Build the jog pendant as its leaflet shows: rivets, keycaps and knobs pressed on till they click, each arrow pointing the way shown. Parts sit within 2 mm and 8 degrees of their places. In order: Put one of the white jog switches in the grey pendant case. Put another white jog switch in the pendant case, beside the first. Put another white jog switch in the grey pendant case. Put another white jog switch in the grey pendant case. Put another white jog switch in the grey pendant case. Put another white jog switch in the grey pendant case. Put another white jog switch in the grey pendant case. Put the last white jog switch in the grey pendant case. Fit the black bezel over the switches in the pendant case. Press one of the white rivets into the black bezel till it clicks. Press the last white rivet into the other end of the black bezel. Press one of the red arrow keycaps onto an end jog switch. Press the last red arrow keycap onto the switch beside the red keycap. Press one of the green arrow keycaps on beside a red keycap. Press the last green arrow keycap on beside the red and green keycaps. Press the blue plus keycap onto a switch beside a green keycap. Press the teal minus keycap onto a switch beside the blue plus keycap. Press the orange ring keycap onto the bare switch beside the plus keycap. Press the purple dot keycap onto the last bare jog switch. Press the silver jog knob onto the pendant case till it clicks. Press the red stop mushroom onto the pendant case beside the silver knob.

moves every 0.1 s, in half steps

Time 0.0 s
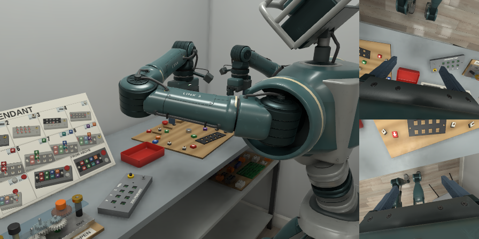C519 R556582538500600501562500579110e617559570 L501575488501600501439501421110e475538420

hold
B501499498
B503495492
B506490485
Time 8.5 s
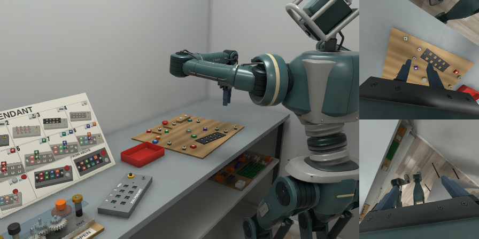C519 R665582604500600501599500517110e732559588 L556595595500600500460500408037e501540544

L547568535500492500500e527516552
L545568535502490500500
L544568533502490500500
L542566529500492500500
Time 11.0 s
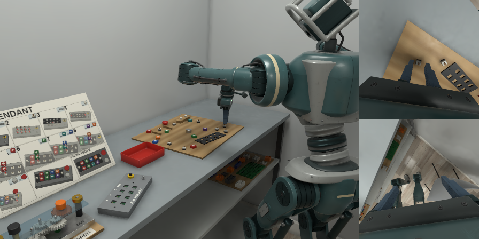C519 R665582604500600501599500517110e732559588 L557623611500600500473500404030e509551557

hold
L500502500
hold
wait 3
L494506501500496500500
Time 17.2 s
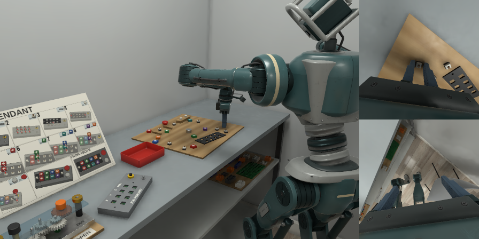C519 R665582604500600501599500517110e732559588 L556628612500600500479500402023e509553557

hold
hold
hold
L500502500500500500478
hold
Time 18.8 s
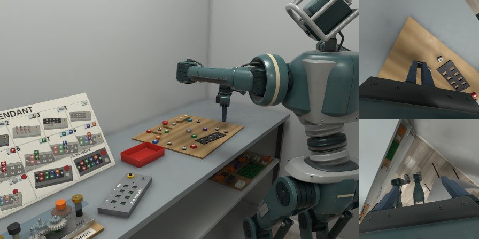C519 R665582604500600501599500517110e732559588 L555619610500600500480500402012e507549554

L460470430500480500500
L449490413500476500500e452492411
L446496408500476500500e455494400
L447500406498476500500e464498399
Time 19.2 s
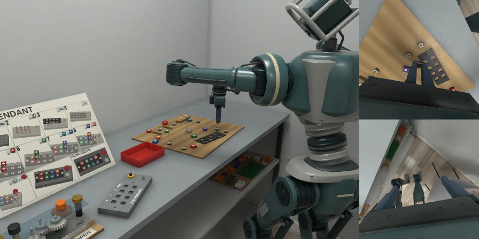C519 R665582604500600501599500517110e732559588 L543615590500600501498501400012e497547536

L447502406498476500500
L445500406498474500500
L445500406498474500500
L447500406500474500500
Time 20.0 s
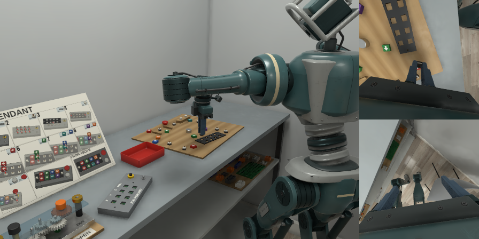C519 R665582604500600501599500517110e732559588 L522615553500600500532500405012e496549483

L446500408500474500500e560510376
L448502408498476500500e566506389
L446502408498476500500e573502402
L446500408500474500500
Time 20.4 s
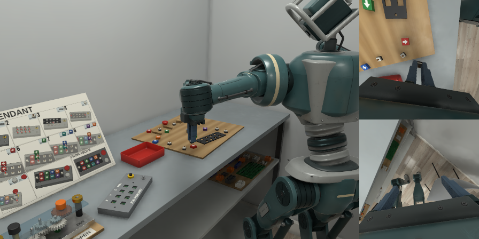C519 R665582604500600501599500517110e732559588 L511615533500600500549500413012e511551458

L446500408500474500500
L448500408498476500500e574496437
L446500408498476500500
L446500408500474500500
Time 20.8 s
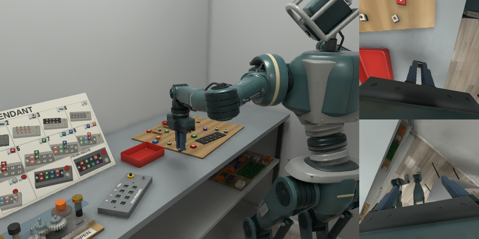C519 R665582604500600501599500517110e732559588 L498615510500600500566500425012e527549444

L446502410500474500500
L454502419500478500500e534434484
L462502429500482500500e508372511
L462500433498482500500e493354532
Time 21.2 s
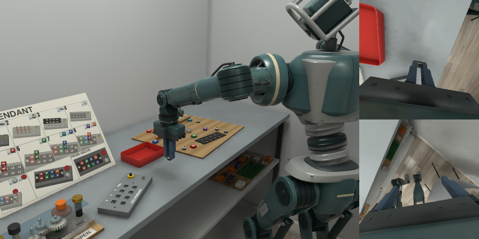C519 R665582604500600501599500517110e732558588 L488615493500600500577500436012e534535441

L455500425500478500500e493382540
L448500411500476500500e495426531
L445500406500476500500e498470514
L446500408500476500500e498498502
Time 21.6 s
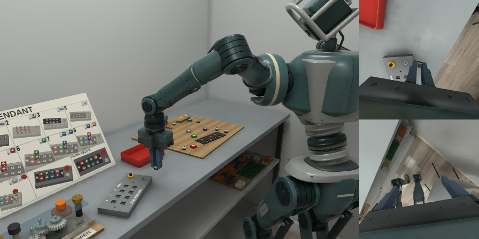C519 R665582604500600501599500517110e732559588 L477615475500600500587500450012e533518447

L448502408500474500500e491502506
L448502407498474500500
L445500406498476500500
L446504412498476502500
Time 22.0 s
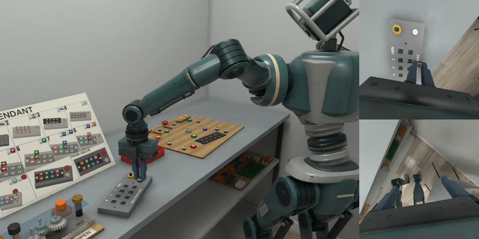C519 R665582604500600501599500517110e732559588 L466615455500600500594500467012e531521447

L454514423498480502500
L466526441498484500500
L480532467
L492530487500496500500
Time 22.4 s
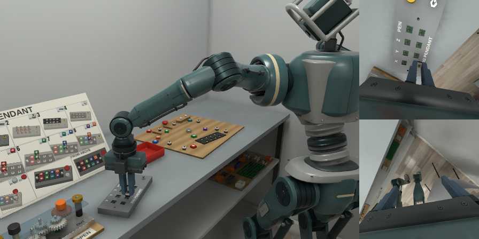C519 R665582604500600501599500517110e732559588 L460620444500600500597500476012e526529447

L500520498
L500512500
hold
hold
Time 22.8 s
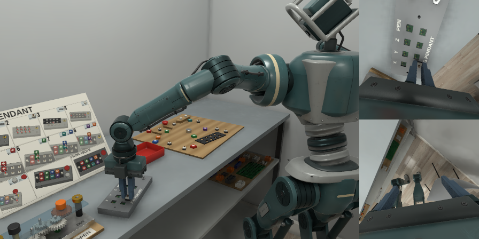C519 R665582604500600501599500517110e732559588 L460622444500600500597500477012e525532447

hold
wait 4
L500490500
L500482500
L498478498
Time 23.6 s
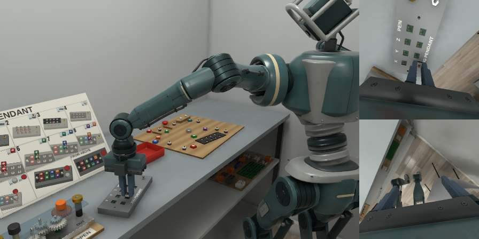C519 R665582604500600501599500517110e732559588 L460620444500600500597500477012e526530447

L493482495500502500500
L486492488
L481504485500502502500
L486514488500502502500
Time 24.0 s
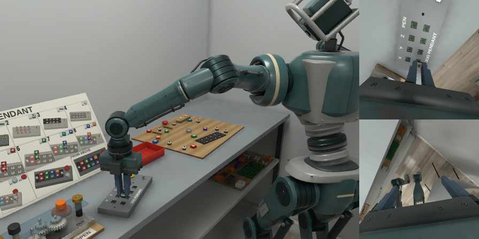C519 R665582604500600501599500517110e732559588 L457619441499600500597501476012e525531448

L493518495
L500514498
L500510500
hold
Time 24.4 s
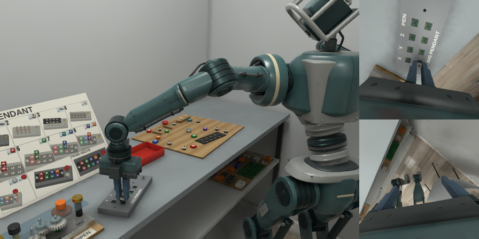C519 R665582604500600501599500517110e732559588 L456622441499600500597501475012e524533448

hold
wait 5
L500504500
L500508500
L500510500
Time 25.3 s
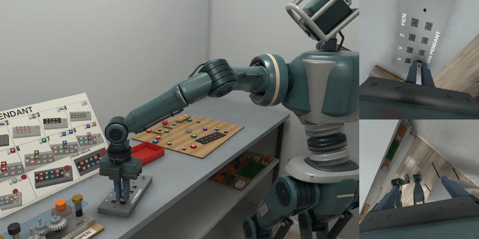C519 R665582604500600501599500517110e732559588 L456622441499600500597501475012e524534448

L500508500
L500508500
L500508500
L500506500
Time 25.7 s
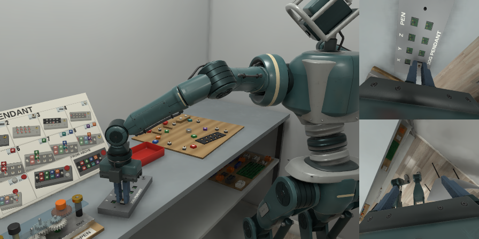C519 R665582604500600501599500517110e732559588 L456624441499600500597501475012e523535448

hold
hold
L500500500500500500514
L500500500500500500508
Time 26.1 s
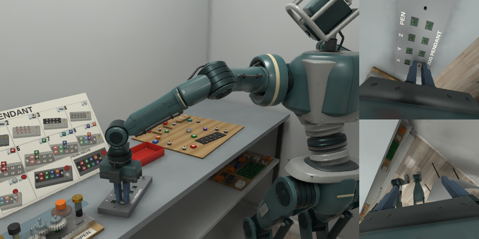C519 R665582604500600501599500517110e732559588 L456625441499600500597501475017e523535448

hold
hold
hold
hold
L500490500
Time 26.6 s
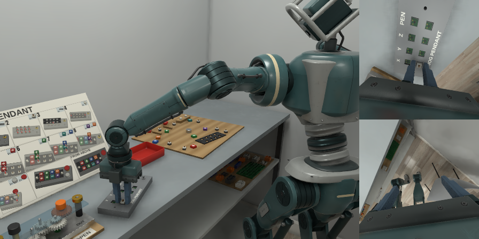C519 R665582604500600501599500517110e732559588 L456624441499600500597501475020e523535448

L500478502
L503466506
L509462517500500500509
L522474543
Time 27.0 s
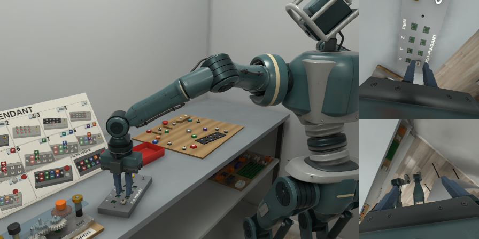C519 R665582604500600501599500517110e732559588 L458617444499600500597501475026e525530448

L534490569
L543498588500502498500e515460504
L547500595
L549500599
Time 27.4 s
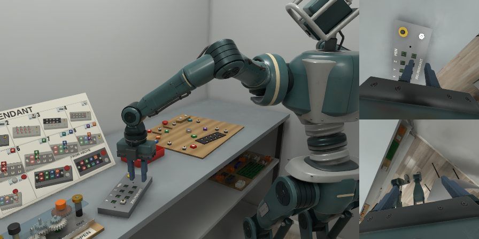C519 R665582604500600501599500517110e732558588 L467617463499600500597500474029e528522449

L549500597
L549500597
L547500597
L547500599e483476529
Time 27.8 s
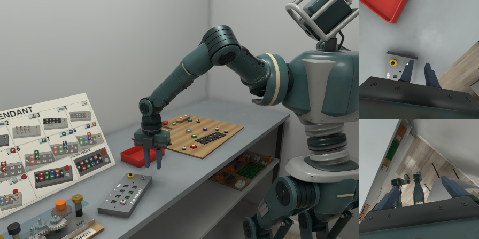C519 R665582604500600501599500517110e732559588 L477617484499600500597501474029e526513454

L547500599500502500500e479482532
L547500599
L547500597
L547500597
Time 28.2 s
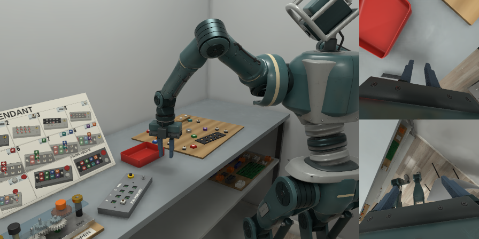C519 R665582604500600501599500517110e732559588 L485617502499600500596501473029e521510462

L547500597
L547500597e462512537
L547500595500502498500
L547500597
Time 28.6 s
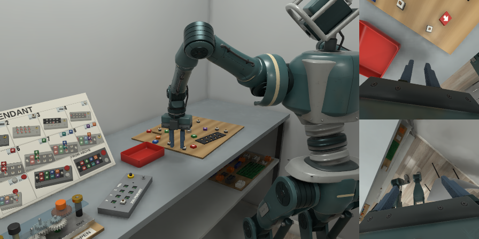C519 R665582604500600501599500517110e732559588 L497617526500600499596500472029e512511471

L545502596
L541506586
L535512573
L520520545
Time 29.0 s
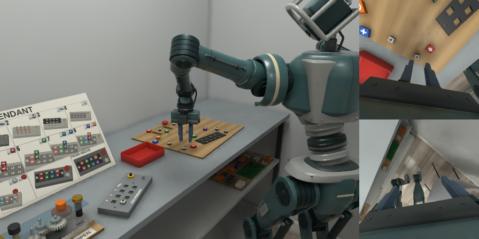C519 R665582604500600501599500517110e732559588 L505619543500600500596500472029e503520481

L507524519
L503520504
L500510500
L500504502
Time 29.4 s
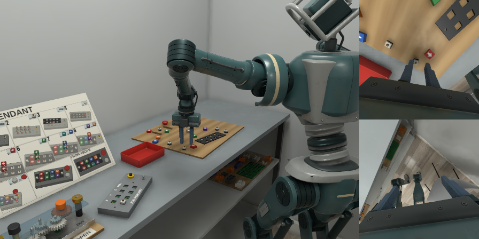C519 R665582604500600501599500517110e732559588 L505622544500600500596500473029e500524484

hold
L500500500
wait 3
L496500501500502502500
L494502499
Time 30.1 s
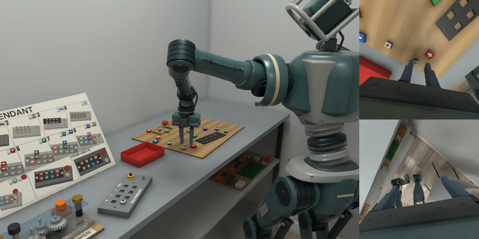C519 R665582604500600501599500517110e732559588 L505622544500600500596500472029e500524484

L490508500500504502500
L488516500
L492518499500502500500
L498516498
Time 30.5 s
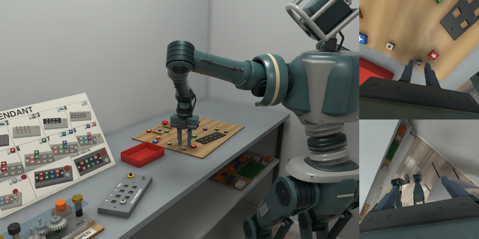C519 R665582604500600501599500517110e732559588 L503625544499600500595501470029e499525485

L500512500
hold
L500502500
L500500500500500500471
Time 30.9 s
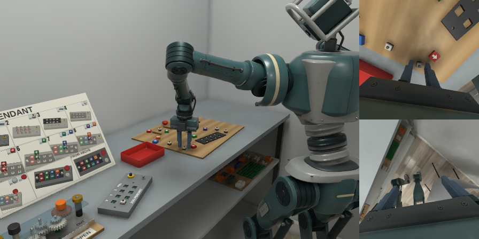C519 R665582604500600501599500517110e732559588 L503627544499600500595501470029e499526485

hold
hold
hold
hold
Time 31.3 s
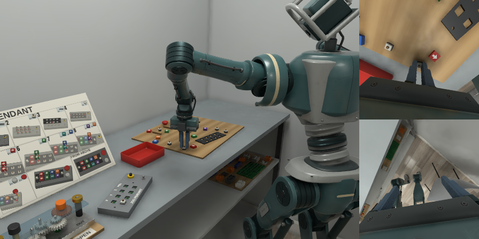C519 R665582604500600501599500517110e732559588 L503627544499600500595501470012e499526485

hold
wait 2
L500490500
L500474498
L494454491
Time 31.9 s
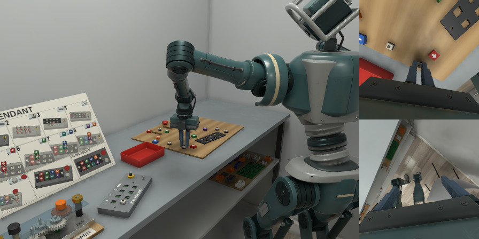C519 R665582604500600501599500517110e732559588 L503624544499600500595501470012e500524484

L488442480
L476452453e539454455
L461474428e546456449
L452492411500498500500e548460449
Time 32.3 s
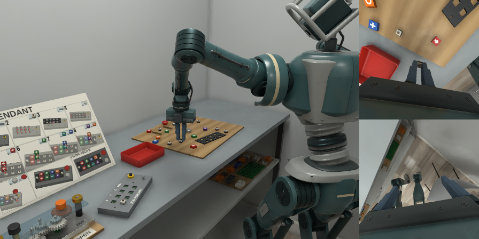C519 R665582604500600501599500517110e732559588 L499615537499600500595501470012e508515475

L449498405
L449500403500498500500
L449500405
L447500406500498500500
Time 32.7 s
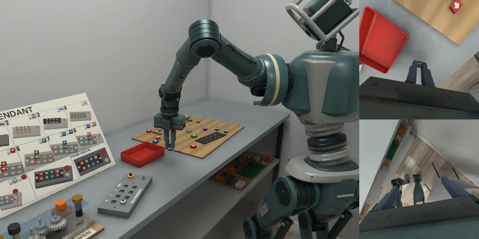C519 R665582604500600501599500517110e732559588 L489615517499600501596501471012e517510466

L447500406
L447502402e526514461
L449502403500498500500e524520461
L447500404e517522469
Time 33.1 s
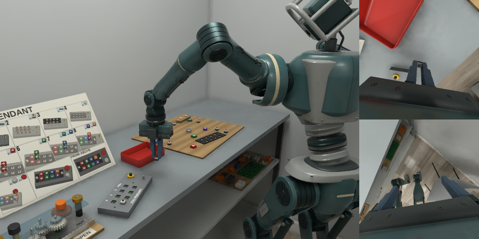C519 R665582604500600501599500517110e732559588 L476615494499600501596501473012e523512458

L447500406e512524474
L447500406498500500500e508528476
L447500406498498500500
L447500404
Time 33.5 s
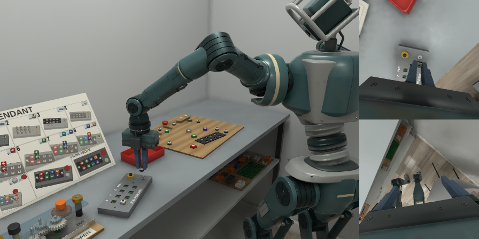C519 R665582604500600501599500517110e732559588 L465615473499600500596501474012e524518453

L447500404
L447500406
L447502406500498500500
L454512419
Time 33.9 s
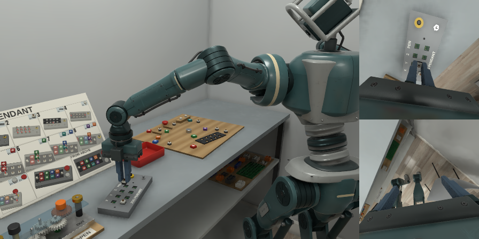C519 R665582604500600501599500517110e732559588 L456615455500600500597500474012e522527451

L463522435
L477528461
L491530483
L497522496
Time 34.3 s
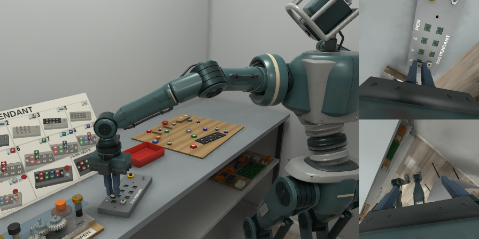C519 R665582604500600501599500517110e732559588 L449620443500600501597500475012e518536452

L500512500
hold
hold
L500500500
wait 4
L500504500
